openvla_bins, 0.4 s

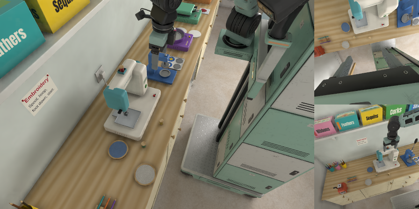R 8 -171 709, -6 58 81, 33 -75 56, 88. Camera 966, 0 -60 -80

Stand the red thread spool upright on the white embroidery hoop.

93 112 177 135 112 140 165
